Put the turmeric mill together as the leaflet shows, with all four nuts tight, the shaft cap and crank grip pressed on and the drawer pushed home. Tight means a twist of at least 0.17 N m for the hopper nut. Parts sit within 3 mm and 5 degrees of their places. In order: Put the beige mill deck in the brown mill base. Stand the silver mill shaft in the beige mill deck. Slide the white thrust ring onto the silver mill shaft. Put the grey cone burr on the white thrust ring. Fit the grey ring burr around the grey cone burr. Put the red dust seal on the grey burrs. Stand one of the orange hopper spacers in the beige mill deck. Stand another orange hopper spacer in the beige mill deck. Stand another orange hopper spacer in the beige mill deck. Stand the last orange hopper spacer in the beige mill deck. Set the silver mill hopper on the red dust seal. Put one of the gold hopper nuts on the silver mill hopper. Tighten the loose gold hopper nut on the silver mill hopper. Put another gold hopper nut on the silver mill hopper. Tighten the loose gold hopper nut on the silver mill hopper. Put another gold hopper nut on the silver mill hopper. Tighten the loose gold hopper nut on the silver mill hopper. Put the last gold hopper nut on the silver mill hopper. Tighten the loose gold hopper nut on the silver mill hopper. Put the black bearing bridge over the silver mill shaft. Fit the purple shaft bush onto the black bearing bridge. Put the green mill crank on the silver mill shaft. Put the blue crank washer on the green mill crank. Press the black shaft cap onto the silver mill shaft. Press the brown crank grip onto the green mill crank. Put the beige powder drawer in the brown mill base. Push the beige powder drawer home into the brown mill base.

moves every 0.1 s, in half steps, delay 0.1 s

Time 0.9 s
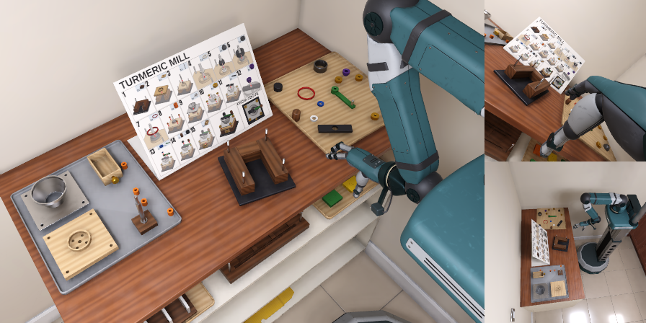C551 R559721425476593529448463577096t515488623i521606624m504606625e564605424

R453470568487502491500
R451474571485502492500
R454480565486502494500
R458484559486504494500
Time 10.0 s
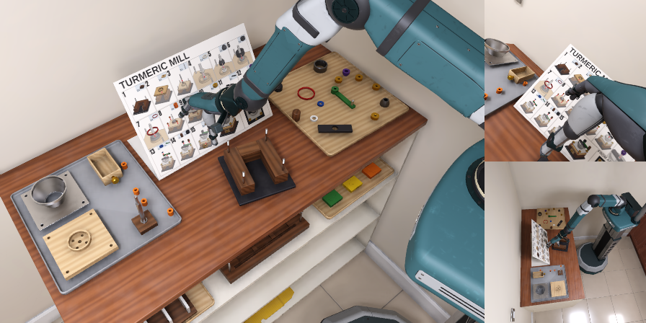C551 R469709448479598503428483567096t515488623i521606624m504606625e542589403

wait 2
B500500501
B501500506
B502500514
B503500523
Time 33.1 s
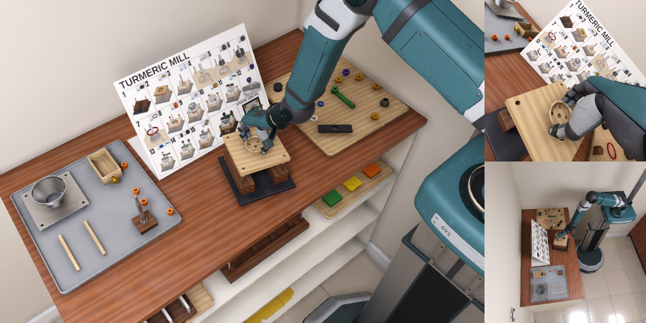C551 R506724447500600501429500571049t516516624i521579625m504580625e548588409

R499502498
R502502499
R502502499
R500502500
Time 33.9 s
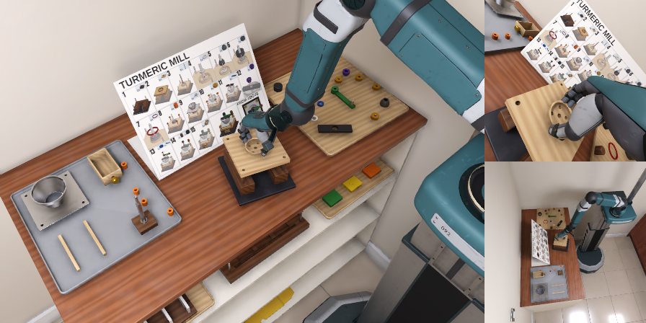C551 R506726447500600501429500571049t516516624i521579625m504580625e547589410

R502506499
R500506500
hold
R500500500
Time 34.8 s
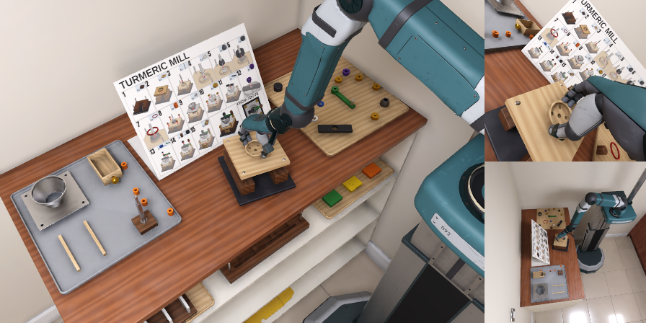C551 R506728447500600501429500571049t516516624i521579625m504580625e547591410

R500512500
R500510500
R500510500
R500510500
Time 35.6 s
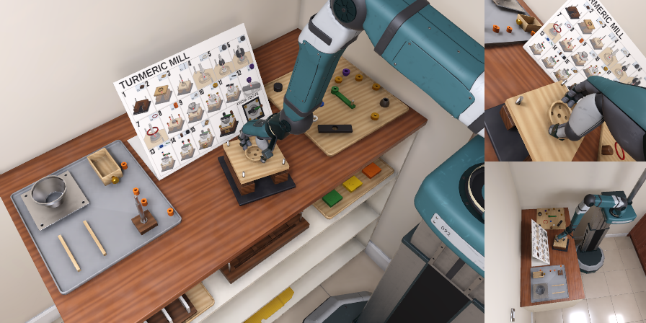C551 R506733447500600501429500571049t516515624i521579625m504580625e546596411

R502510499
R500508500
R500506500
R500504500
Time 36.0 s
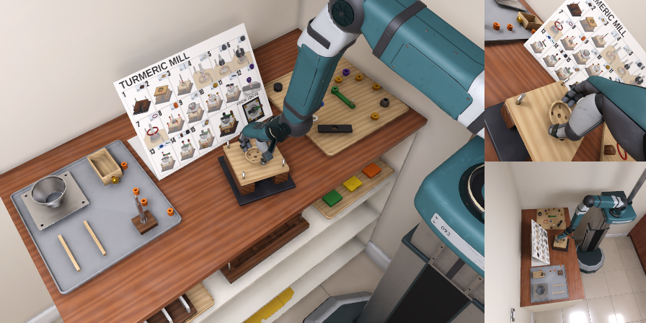C551 R506735447500600501429500571049t516516624i521579625m504580625e545598412

R500504500
R500502500
R500502500
R500504500
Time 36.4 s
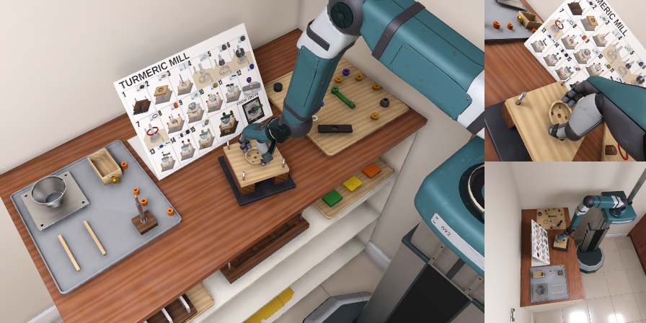C551 R506736447500600501429500571049t516515624i521579625m504580625e545599412

R502506499
R500500500
hold
hold
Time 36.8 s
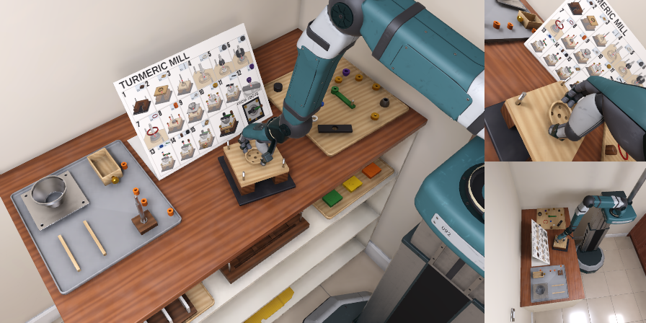C551 R506736447500600501429500571049t516515624i521579625m504580625e545599412

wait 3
Rt501525495i499482497m501493498
R502500499t500511498i499492499m501497499
Rt500499500i500501500m500501500
Rt500497500i500502500m500502500
Rt500496500i500504500m500504500
Rt500491500i500507500m500508500
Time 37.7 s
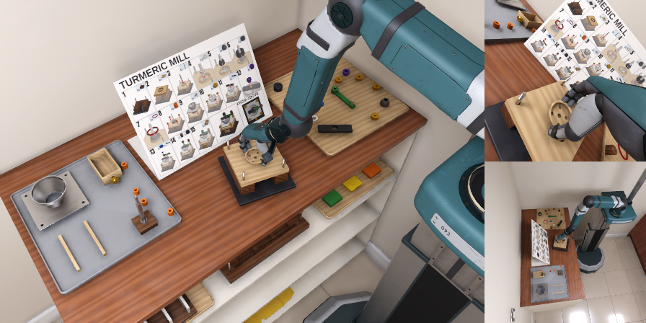C551 R506736447500600501429500571054t516513624i521582625m505582625e545598412

Rt500493500i500508500
Ri500503500m499502501
Rt499498500i500502500m499501501
Rt499498500m500501500
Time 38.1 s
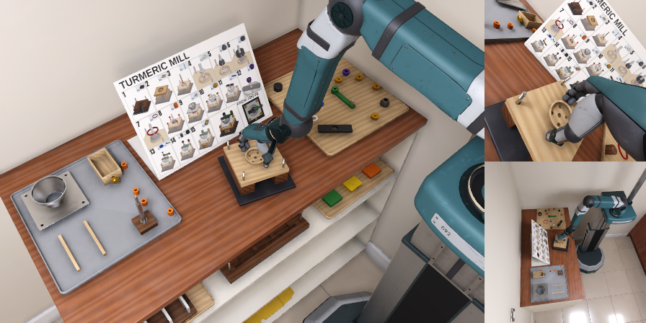C551 R506736447500600501429500571068t515505624i521588625m504588625e545598412

R500498500
R500496500t500499500
R500492500
R500484500
R500474500
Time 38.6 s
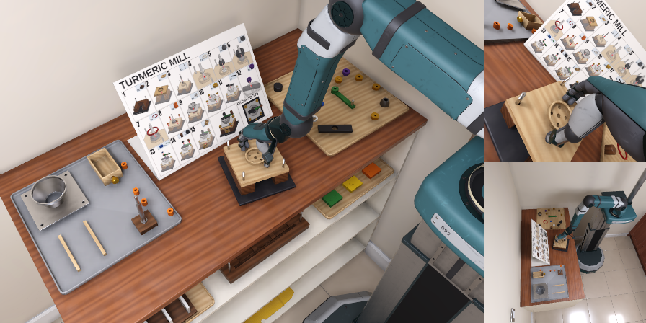C551 R506735447500600501429500571070t515504624i521589625m504590625e546597411

R500464500
R499454498
R499452498
R496458497
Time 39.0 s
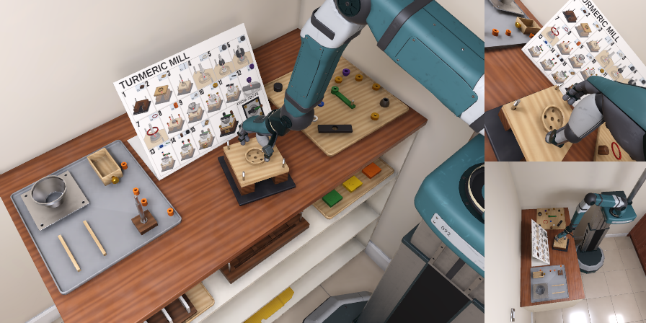C551 R506726447500600501429500571070t515504624i521589625m504590625e547589409

R496468497
R495478498500498500500
R497488499
hold
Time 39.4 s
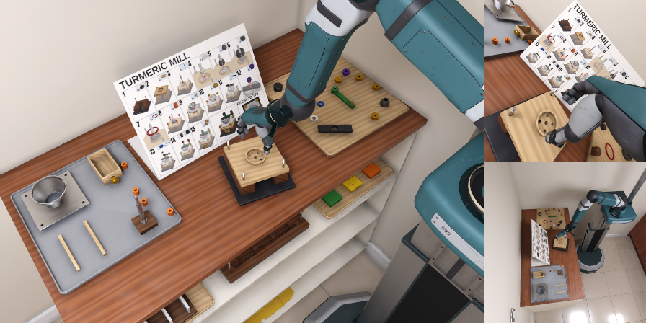C551 R505720446500600501429499570070t515504624i521589625m504590625e548584408

hold
R490500494500498500500m500499500
R480498487500496500500t500501500i500499500
R465496479500492500500t500506500i500496500m500498500
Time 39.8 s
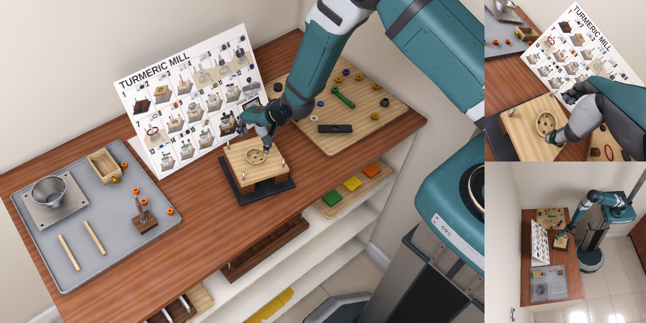C551 R504720445500600501428499569070t515504624i521589625m504589625e548584407

R453496472500490500500t500504500m500496500
R437494462500486500500t500508500i500494500
R426492454500484500500t500503500i500497500m500496500
R417492450500482500500t500505500i500496500m500499500
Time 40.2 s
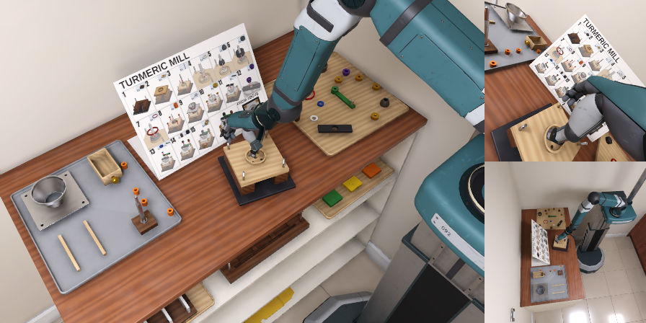C551 R493719439500600501422500563060t515510624i521584625m504586625e542585401

R416492448500482500500t500512499i500492500m500496500
R414490449498484501500t500503500i500497500m500499500
R415490446498484501500t500510499i500493500m500495500
R415490446500484500500t500499500i500499500m500499500
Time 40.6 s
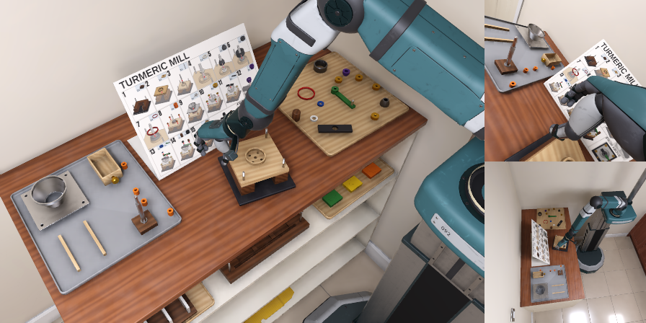C551 R475717429500600500415500553048t515518624i521578625m504583625e536587393

R415492446500484500500i500498500m500495500
R414492449498486501500m500499500
R414494449498486501500t500503500i500497500
R416498448501486502500t500501500i500499500m500496500
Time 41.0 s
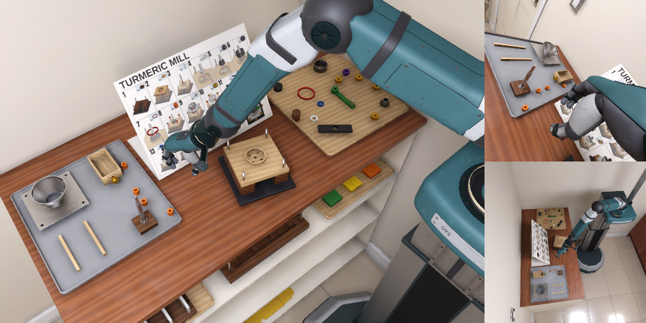C551 R457715418501600500410501543045t515518624i521576625m505579625e530592386

R419502449501488502500t500506500i500496500m500498500
R428506453498490501500t500499500i500501500m500496500
R438508459500490500500
R451508468501492502500
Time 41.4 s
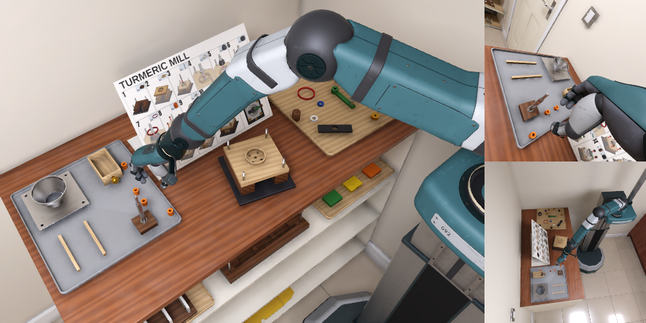C551 R441716408501600499406501534039t515521624i521574625m505576625e525600381

R463506474501494502500
R475504481
R485504487
R493502495
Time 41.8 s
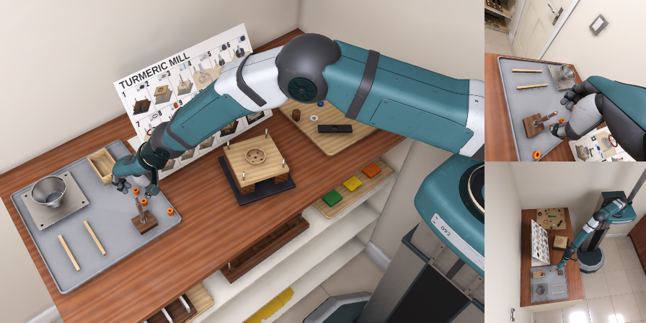C551 R434717403501600500405501531042t515519624i521575625m505575625e523605378

R497500499500500500500
hold
R500500500
R500502500
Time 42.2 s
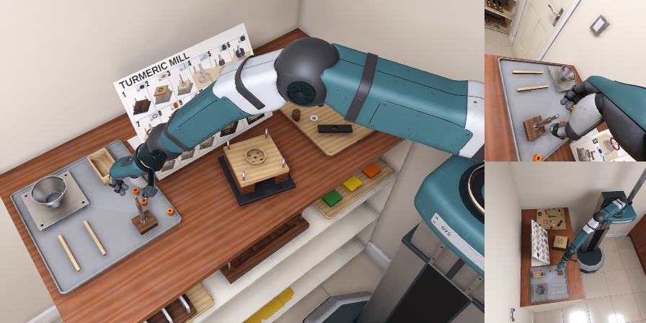C551 R433718403501600500405501531042t515519624i521575625m505575625e523605378

R500510500501500502500t500504500i500497500m500499500
R500520500i500496500m500496500
R499536498t500507499i500495499m500498499
R499546498t500503500i500496500m500496500
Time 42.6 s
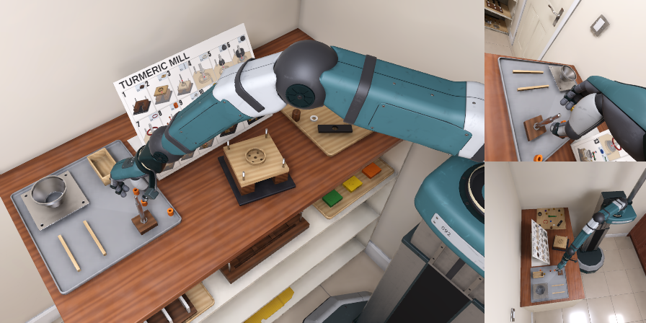C551 R433721403500600500405500530036t515522624i521572625m505573625e522609378

R499548498t500503500m500499500
R502542499t501509498i500493499m500497500
R502530499t500500501i500499500m499500500
R500518500t500508499i500494499m500497500
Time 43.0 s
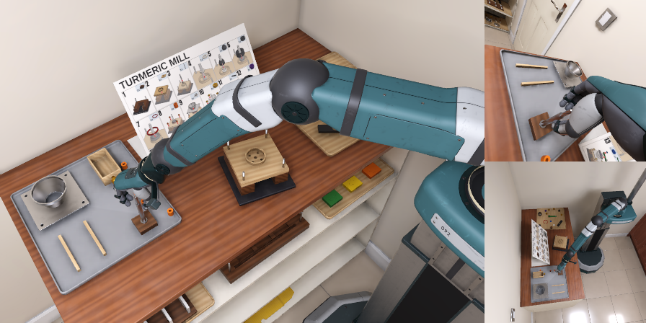C551 R433730403500600500405500530025t516528623i521567625m505571625e522616379

R500510500t499496502i500502501
Rt500504499i500497500m500498500
Rt500495501i500503501
hold
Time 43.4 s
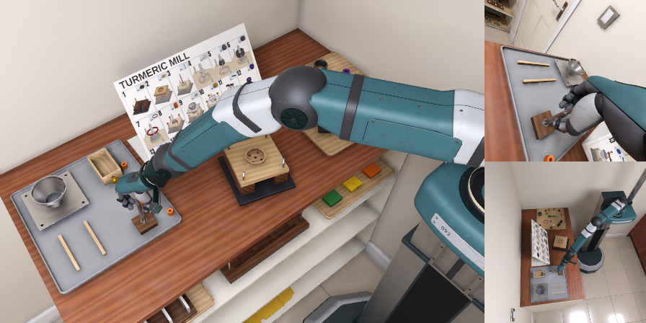C551 R433732403500600500405500530023t515529624i521565625m504569625e522618379

Rt500502501i500496501m500496501
Ri500495500
Rt500506500i500494500m500496501
Rt500506500i500493500m500494500
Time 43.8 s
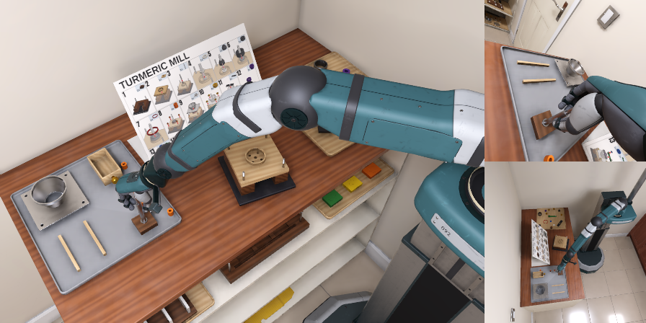C551 R433732403500600500405500530018t515531625i521562626m504565626e522618379

Rt500505500i500494500m500494500
Rt500505500i500493500m500494500
Rt500505499i500493499m500494499
Rt500506499i500493499m500494499
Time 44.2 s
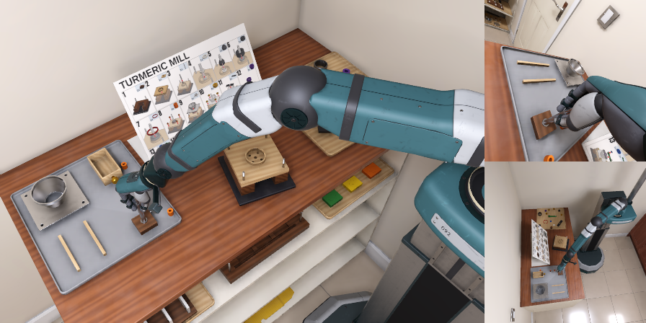C551 R433732403500600500405500530006t516536625i521555626m504558626e522618379

Rt500500499i500498499m500494499
Rt500505498i500496498m500499499
Rt501512496i499493497m500498498
Rt501516495i499492497m500498498
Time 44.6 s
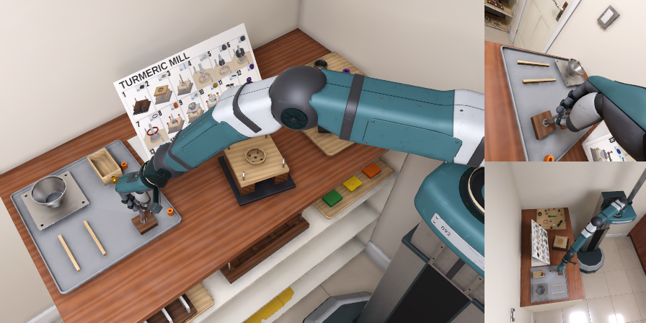C551 R433732403500600500405500530003t515536624i521552625m504557625e522618379

Rt501513496m500496498
R500498500m501494498
Rm501493497
Ri500496499
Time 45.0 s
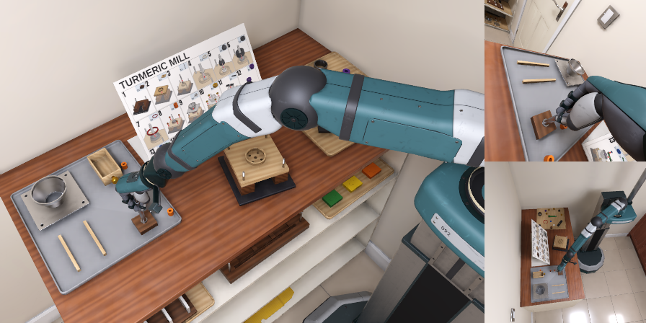C551 R433732403500600500405500530000t515539624i521550624m504558626e522618379

hold
hold
R500498500
R500496500i499494497
R500492500
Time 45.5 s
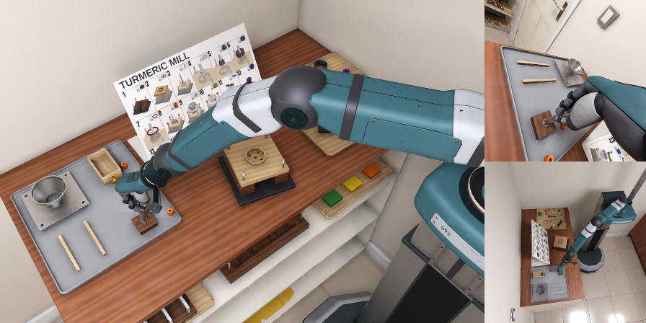C551 R433732403500600500405500530000t516539624i522550625m504558626e522617379

R500488500
R500484500
R500480500
R502476499
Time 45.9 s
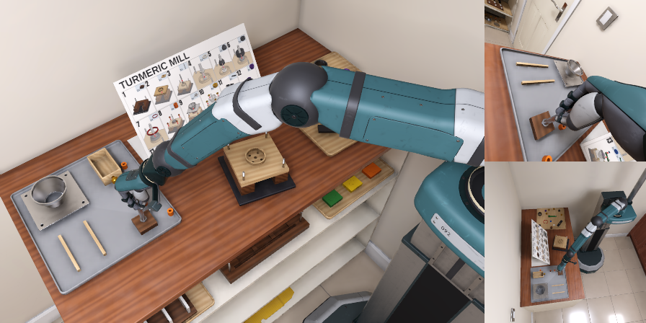C551 R433729403500600500405500530000t516539624i521549624m504558626e522615379

R502476499t501513495i499493497m500492496
R499472498t501515495i499492497m500491496
R499468498t501515494i499491496
R500462500m501491496
